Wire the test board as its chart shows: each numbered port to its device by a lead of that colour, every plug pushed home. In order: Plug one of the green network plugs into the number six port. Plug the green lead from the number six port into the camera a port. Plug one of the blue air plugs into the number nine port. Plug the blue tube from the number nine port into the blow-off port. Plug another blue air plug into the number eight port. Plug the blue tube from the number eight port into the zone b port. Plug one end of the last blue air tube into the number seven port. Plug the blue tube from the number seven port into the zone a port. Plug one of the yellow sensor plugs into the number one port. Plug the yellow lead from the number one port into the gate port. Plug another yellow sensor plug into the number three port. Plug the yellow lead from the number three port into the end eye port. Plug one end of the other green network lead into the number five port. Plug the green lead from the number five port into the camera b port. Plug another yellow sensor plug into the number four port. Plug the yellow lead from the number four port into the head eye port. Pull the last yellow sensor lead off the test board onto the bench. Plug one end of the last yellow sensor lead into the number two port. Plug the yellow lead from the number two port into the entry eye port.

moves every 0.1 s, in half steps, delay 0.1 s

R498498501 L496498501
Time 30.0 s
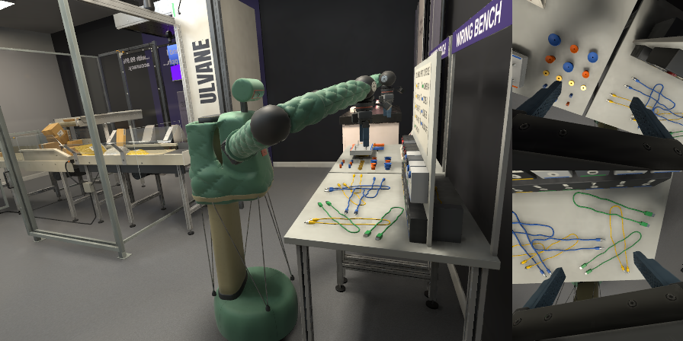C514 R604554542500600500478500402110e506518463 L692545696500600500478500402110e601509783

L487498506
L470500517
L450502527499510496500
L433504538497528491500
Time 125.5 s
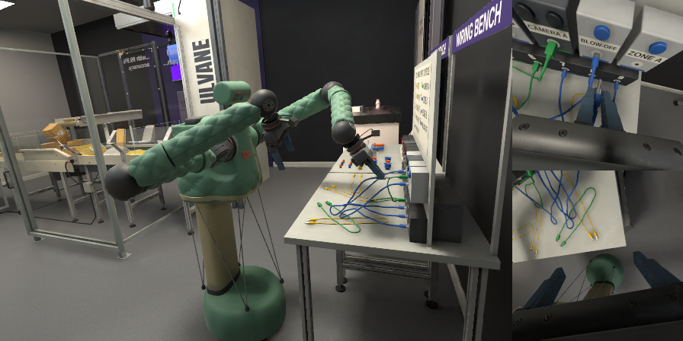C514 R523554502530592524463534414110e392550469 L609583506557579476461500408012e594505638

L514524428e470560420
L517518453
L512508481
L504500495
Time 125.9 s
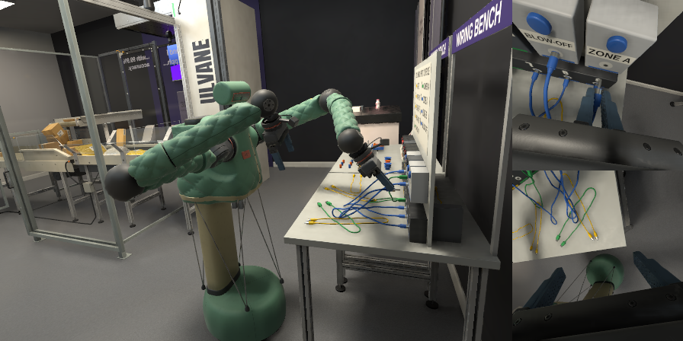C514 R523554502530592524463534414110e392550469 L611587492557579476461500408012e591511629

L499496503
hold
hold
hold
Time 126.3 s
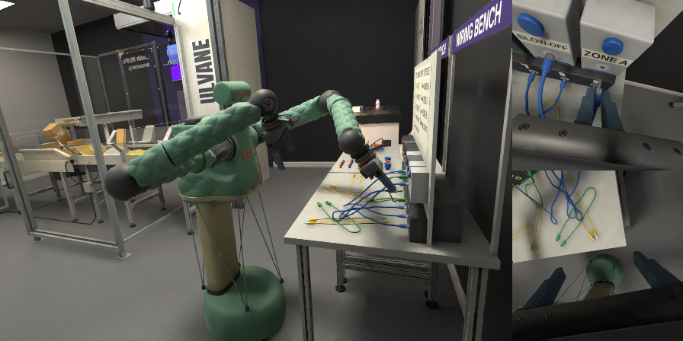C514 R523554503530592524463534414110e392550469 L612588491557578475461500408012e591512628

hold
hold
L509496499
L519498494
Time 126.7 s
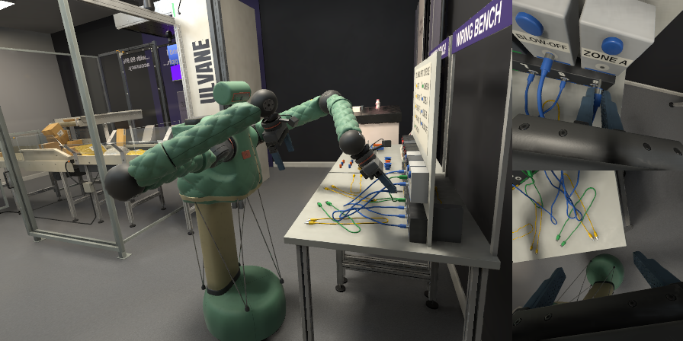C514 R523554503530592524463534414110e392550469 L612588491557578475461500408012e591512628

L523498492
L518498495
L514494497499500498500
L511494498
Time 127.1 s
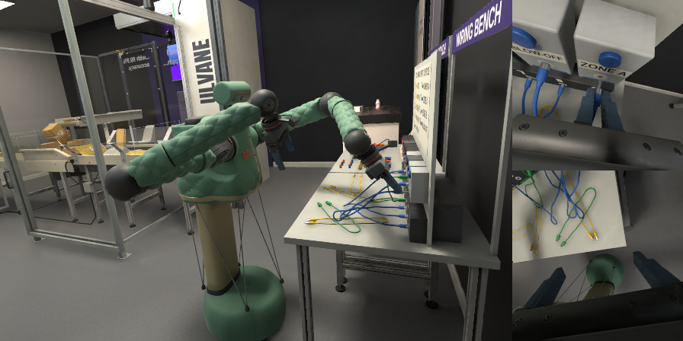C514 R523554503530592524463534414110e392550469 L616588489557579476461500408012e591514627

L509494499
L511496498
L512496497
L511496496
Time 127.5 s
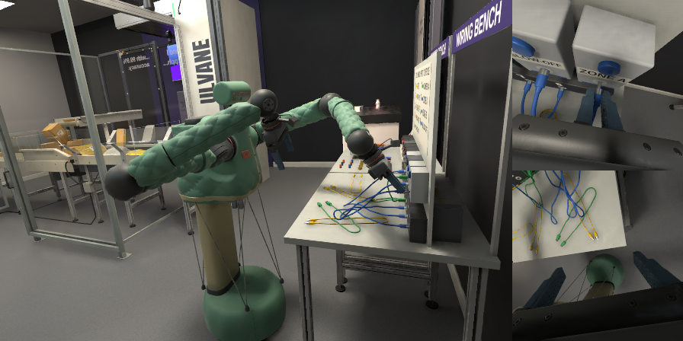C514 R523554503530592524463534414110e392550469 L618588488557578476461500408012e591515626

L513496495499502498500
L513496495e490516478
L518498495498500497500
L521498493497500495500
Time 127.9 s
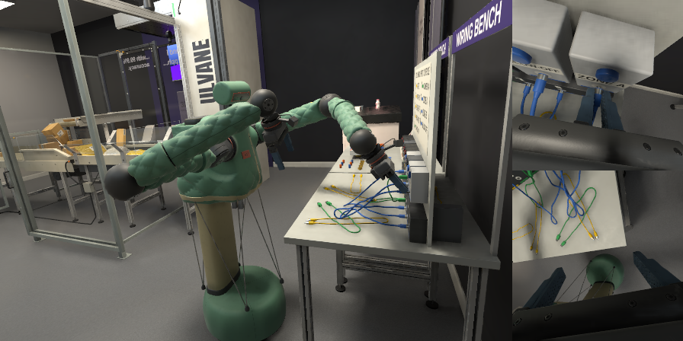C514 R523554503530592524463534414110e392550469 L620588488557579476460500408012e590516626

hold
hold
L506498499496500498500
L498496504497500499500
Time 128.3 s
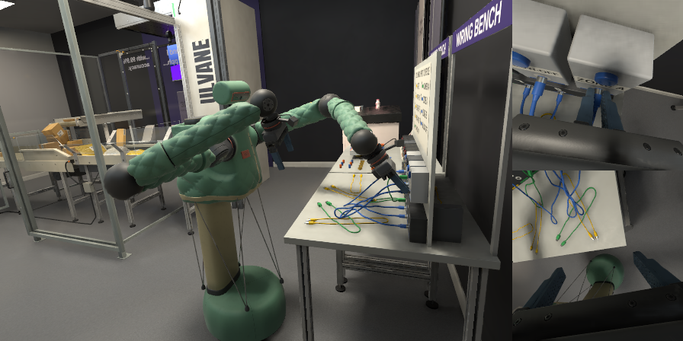C514 R523554503530592524463534414110e392550469 L621588487557578476461501408012e590516625

hold
hold
L498496504
hold
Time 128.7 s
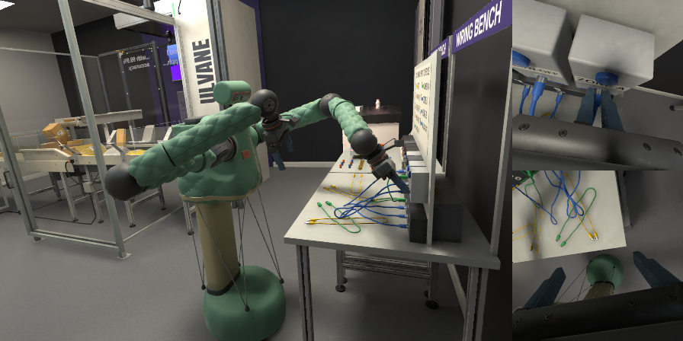C514 R523554503530592524463534414110e392550469 L621588487557578475461500408012e590516626

hold
hold
L495496503
hold
hold
L495496503501500502511
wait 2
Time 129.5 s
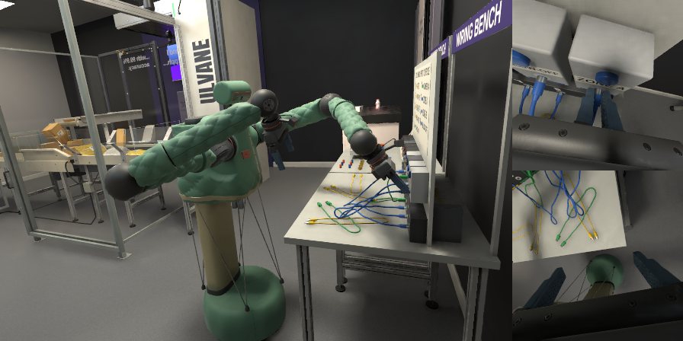C514 R523554503530592524463534414110e392550469 L621588487557578476461500408012e590516626

hold
L494488510
L488474519499500498500
L483460542499494498500e502478515
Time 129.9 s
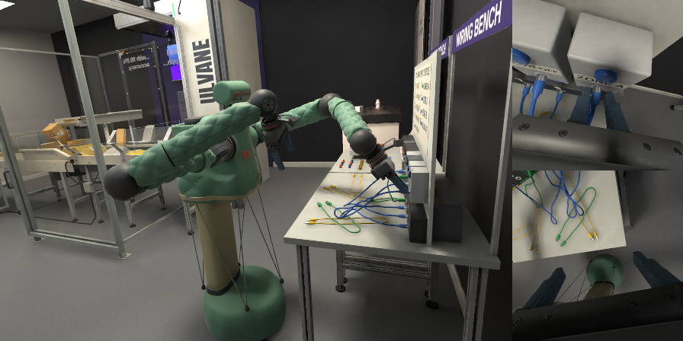C514 R523554503530592524463534414110e392550469 L620588488557578476461500408023e590515626

L478454575500484500500e507462533
L485458606501476502500e516458548
L494470626501470502500e521458561
L504488636499466503500e524468562
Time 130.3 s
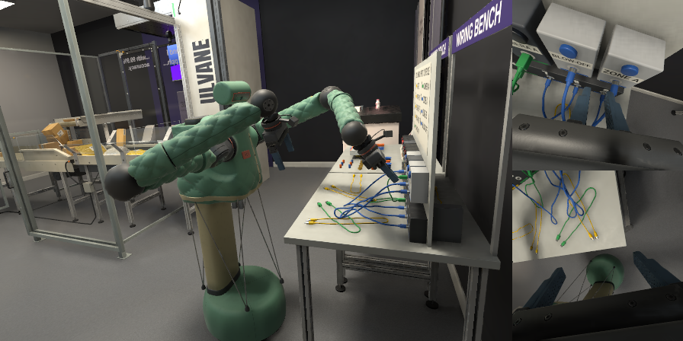C514 R523554503530592524463535414110e392550469 L616580501560578481469500405023e593505636

L510498642501464502500e526476566
L514504637501464502500e527486563
L517510638501464502500e528490565
L518512640501464502500e527492567
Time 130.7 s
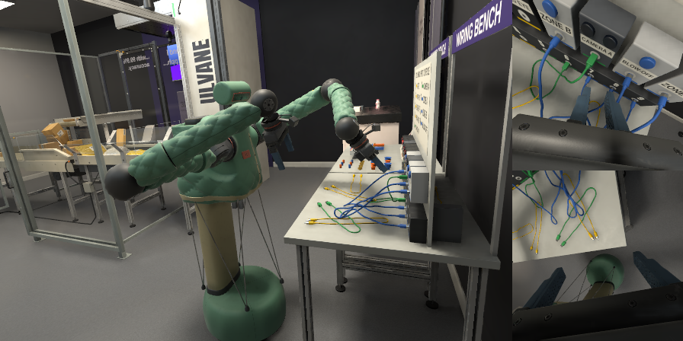C514 R523554503530592524463534414110e392550469 L618579528562578495493500400023e599497652

L520514639502464503500e524496567
L521518638502464503500e524502567
L522520635501464502500e524506567
L523522637501464502500e524508569
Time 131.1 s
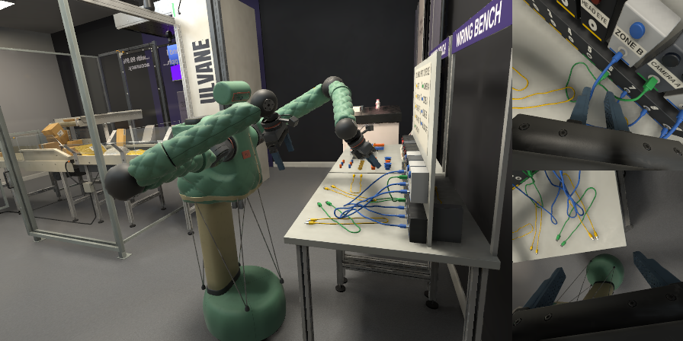C514 R523554503530592524463534414110e392550469 L622582556560579510517500401023e604494669

L523524637501464502500e523510572
L523526637499464503500e521512573
L524528634499464503500e519516574
L525528636501464502500e519520577
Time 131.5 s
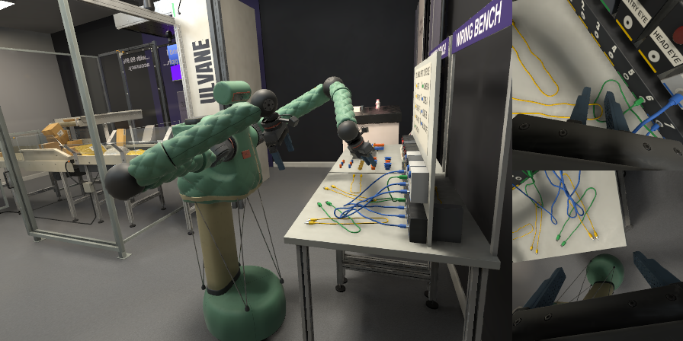C514 R523554503530592524463534414110e392550469 L627587583555580524541499409023e608494687

L524530634501464502500e516522576
L524530634501464502500e515522582
L524532629500464500500e513524578
L525534631500464500500e510528582
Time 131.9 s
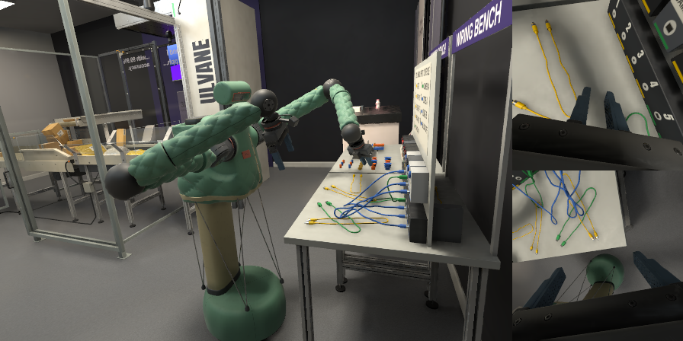C514 R523554503530592524463534414110e392551469 L632594610546581537562500422023e611497706

L524534629498464501500e507530584
L524534627499466503500e503530581
L524536627499466503500e501532582
L524538627500466500500e498536582
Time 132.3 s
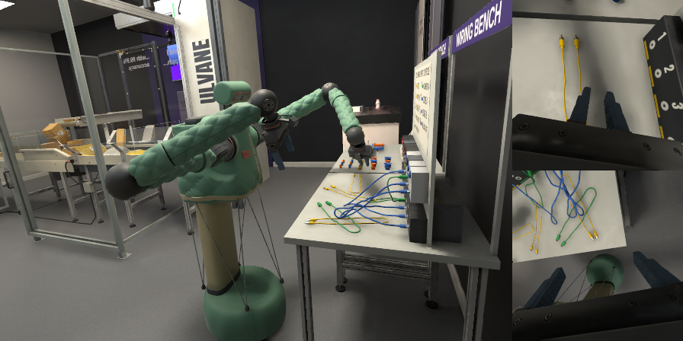C514 R523554503530592524463534414110e392551469 L637601637535581546580500440023e612501726

L523540625500466500500
L522542619500468500500e500570592
L520542606498474501500e499574586
L519538589500482500500e496554565
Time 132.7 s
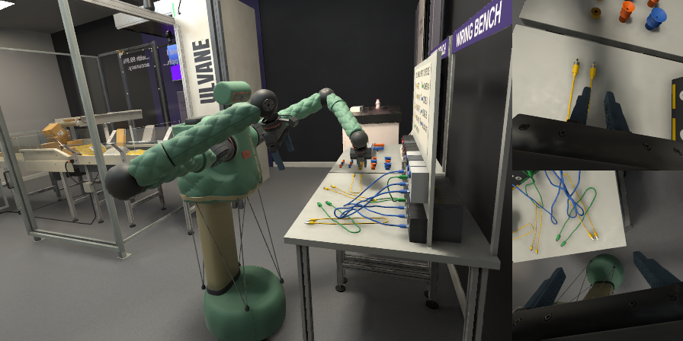C514 R523554503530592524463535414110e391551469 L642610662523582553592500460023e611511746

L513530562e496526533
L507518535e500514512
L502506515500500500500e503510501
Le503502494
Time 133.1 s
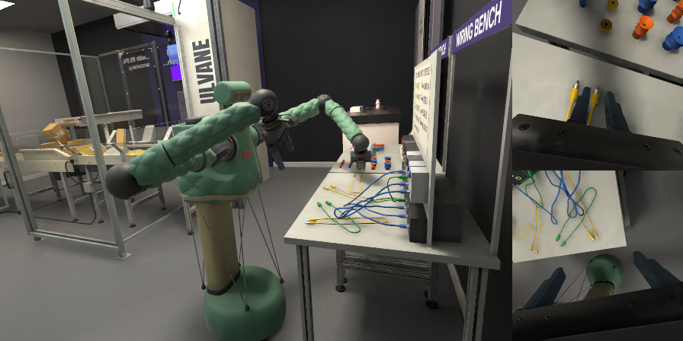C514 R523554503530592524463534414110e391551469 L646617676519582555595500468023e609518757

hold
hold
L498524501500506500500e512540500
L499546498500510500500e517562502
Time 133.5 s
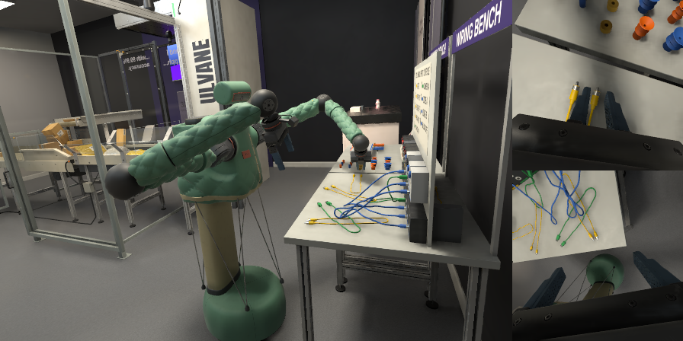C514 R523554503530592524463534414110e391551469 L646617676518582554595500468023e609518758

L498552501500508500500e517550493
L501534502
L498522501
L498510501
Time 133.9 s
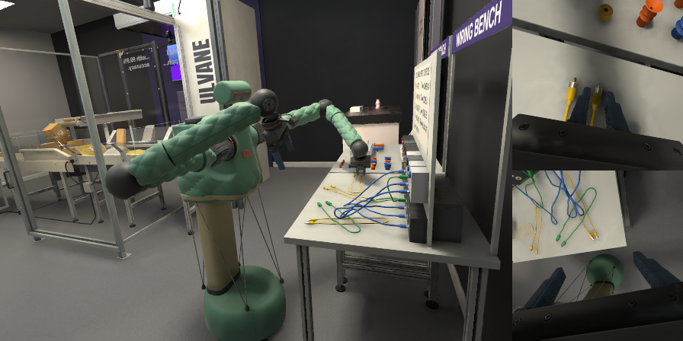C514 R523554503530592524463534414110e391551469 L646626676521582554593500464023e611526758

hold
L499500503
L499500503500500500476
hold
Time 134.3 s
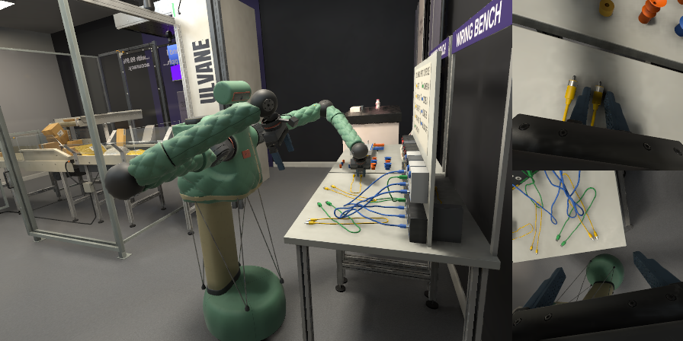C514 R523554503530592524463534414110e391551469 L646628676521582554593500464023e611527758

hold
hold
hold
hold
hold
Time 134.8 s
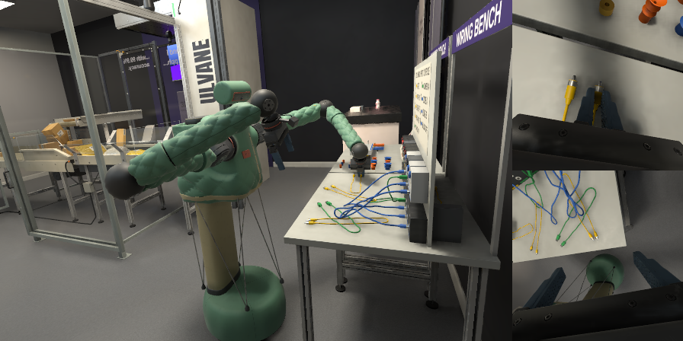C514 R523554503530592524463534414110e391551469 L646628676521582554593500464012e611527758

hold
hold
L501500502
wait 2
L499498503
L499496503
L498480501500502500500
L499460498500508500500
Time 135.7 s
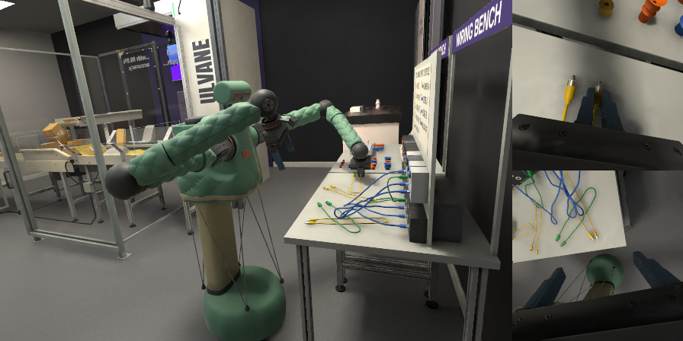C514 R523554503530592524463534414110e391551469 L646628675521582554593500464012e611527758

L500450493500526500500e492474502
L501452490500542500500e489480513
L511454487500552500500e487504530
L521458488499558498500e484514541
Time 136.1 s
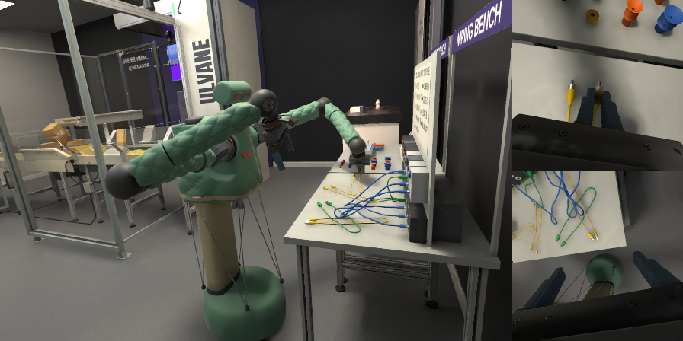C514 R523554503530592524463535414110e391551469 L646620674530582550586500448012e609523760

L535474501499560498500e480514546
L545484511499562498500e475532561
L553496511500562500500e475542561
L551502505500560500500e477528548
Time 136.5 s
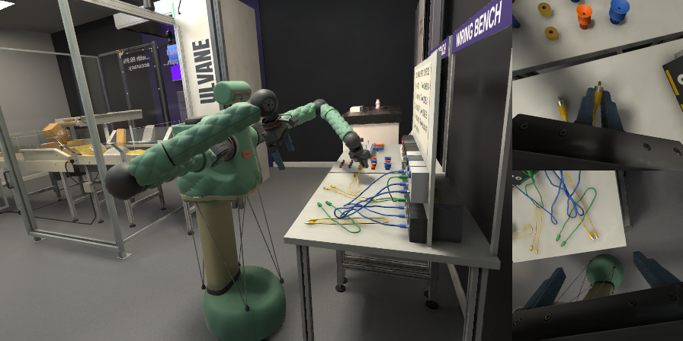C514 R523554503530592524463534414110e391551469 L654614673549582530552500415012e602529776

L552504491499560498500
L548506479499560498500
L544510468499562498500e494512513
L540512461499560498500e498508508
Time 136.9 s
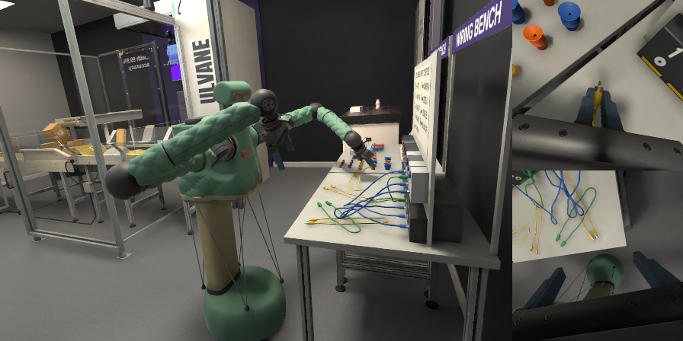C514 R523554503530592524463534414110e391551469 L664615671557581510517501401012e599531782

L536512458497560499500e502506499
L535512457498558501500e507522496
L544512452498546501500e518532483
L552516450498530501500e532524459
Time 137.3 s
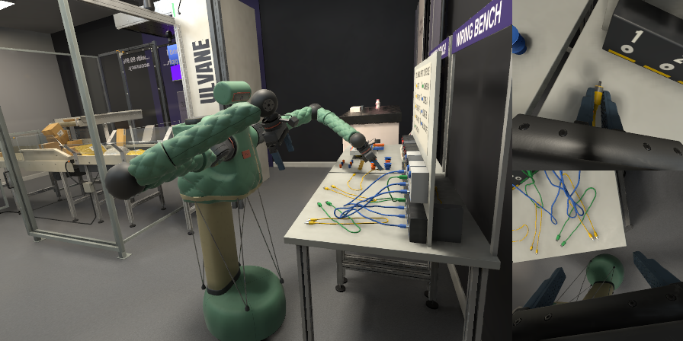C514 R523554503530592524463534414110e391551469 L672617662556581485474501404012e598533783

L552516454499516498500e537510444
L543510466
L522506485
L505500497
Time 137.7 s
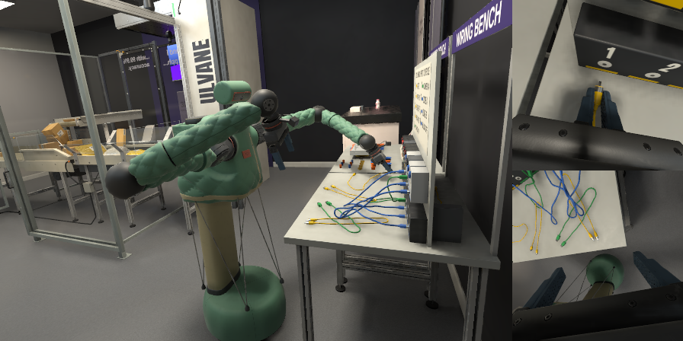C514 R523554503530592524463534414110e391551469 L682621653554581477460501408012e604536776

hold
hold
hold
hold
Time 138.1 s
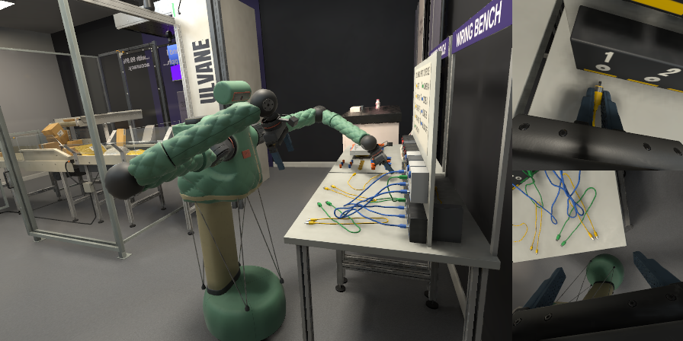C514 R523554503530592524463534414110e391551469 L683621652554581477460500408012e604536775

L510498497
L519498494
L521498493
L518496495
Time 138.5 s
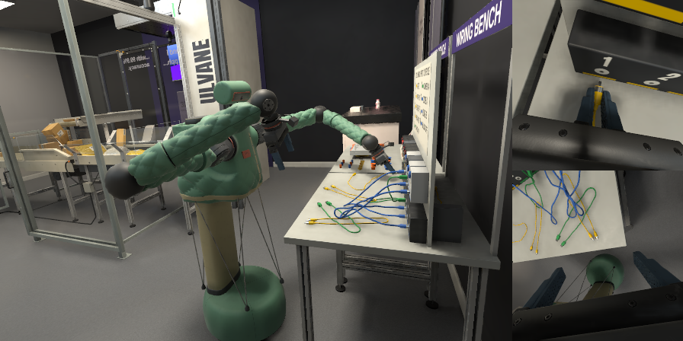C514 R523554503530592524463534414110e391551469 L685621651554581477460500408012e605537773

L514496497
L510496497
L508498498
L508498498
